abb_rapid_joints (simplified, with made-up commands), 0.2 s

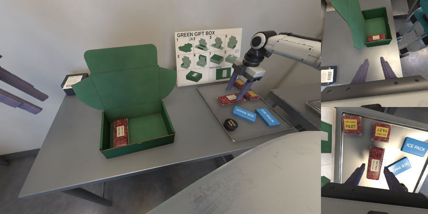R joints 94 80 -100 72 93 -84 93, 413 -606 59, 0 0 -100, -98 21 0, 70. L joints 111 36 -105 68 130 -86 -72, 542 168 227, -9 -42 -91, -98 21 0, 44. Torso joints 374. Base. Head -27 47. Camera 141 -36 492, 61 -31 -73, -46 -89 0
T_ROB_R: MoveAbsJ [93.5,80.4,-100.0,72.1,92.8,-84.0,93.4], v10, fine, tool0;
T_ROB_R: g_MoveTo 69.7;
T_ROB_L: MoveAbsJ [110.6,36.4,-104.9,68.3,130.0,-85.8,-71.8], v10, fine, tool0;
T_ROB_L: g_MoveTo 44.1;
Set_torso [373.5];
Set_base [0.0,0.0,0.0];
Set_head [-27.1,47.1];

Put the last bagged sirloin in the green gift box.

T_ROB_R: MoveAbsJ [90.4,80.0,-100.7,71.7,93.6,-80.2,93.2], v150, fine, tool0;
Set_base [-0.1,0.0,0.0];
